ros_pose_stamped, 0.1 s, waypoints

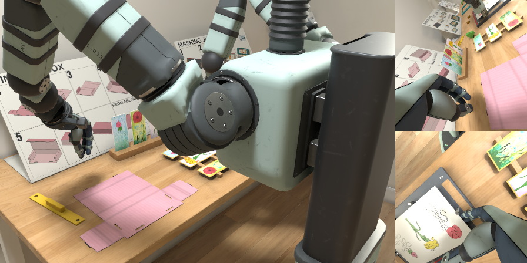R 339 -295 75, 0 -93 -37, 0 37 -93, 81, tips 12 -10 103, 20 89 104, 5 89 105, -8 34 55. L 442 220 123, 0 0 -100, -50 86 0, 4, tips 12 -31 105, 20 -48 106, 5 -48 105, -8 -34 55. Base. Camera -272 583 531, 62 -66 -43, -73 -68 0
right_pose: {position: {x: 0.3393, y: -0.2945, z: 0.0749}, orientation: {x: -0.001, y: -0.829, z: 0.559, w: 0.002}}
right_gripper: {position: 0.0806}
right_thumb: {thumb_x: 0.0122, thumb_y: -0.0105, thumb_z: 0.1032}
right_index: {index_x: 0.0198, index_y: 0.0895, index_z: 0.1042}
right_middle: {middle_x: 0.0053, middle_y: 0.0895, middle_z: 0.1054}
right_ring: {ring_x: -0.0083, ring_y: 0.0336, ring_z: 0.0555}
left_pose: {position: {x: 0.4421, y: 0.2199, z: 0.1227}, orientation: {x: 0.260, y: -0.966, z: 0.001, w: 0.002}}
left_gripper: {position: 0.0040}
left_thumb: {thumb_x: 0.0123, thumb_y: -0.0313, thumb_z: 0.1047}
left_index: {index_x: 0.0201, index_y: -0.0479, index_z: 0.1057}
left_middle: {middle_x: 0.0053, middle_y: -0.0479, middle_z: 0.1053}
left_ring: {ring_x: -0.0084, ring_y: -0.0342, ring_z: 0.0554}
base: {forward: 0.0000, left: 0.0000, turn_left: 0.000}

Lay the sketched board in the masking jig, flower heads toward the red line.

right_pose: {position: {x: 0.3397, y: -0.2843, z: 0.0889}, orientation: {x: -0.004, y: -0.823, z: 0.568, w: 0.001}}
right_gripper: {position: 0.0801}
right_thumb: {thumb_x: 0.0123, thumb_y: -0.0105, thumb_z: 0.1034}
right_index: {index_x: 0.0198, index_y: 0.0896, index_z: 0.1041}
right_middle: {middle_x: 0.0052, middle_y: 0.0893, middle_z: 0.1053}
right_ring: {ring_x: -0.0083, ring_y: 0.0335, ring_z: 0.0559}
left_pose: {position: {x: 0.4420, y: 0.2201, z: 0.1227}, orientation: {x: 0.260, y: -0.966, z: 0.001, w: 0.002}}
left_gripper: {position: 0.0047}
left_thumb: {thumb_x: 0.0122, thumb_y: -0.0304, thumb_z: 0.1050}
left_index: {index_x: 0.0203, index_y: -0.0484, index_z: 0.1058}
left_middle: {middle_x: 0.0053, middle_y: -0.0480, middle_z: 0.1054}
left_ring: {ring_x: -0.0083, ring_y: -0.0342, ring_z: 0.0555}
base: {forward: 0.0000, left: -0.0002, turn_left: 0.000}
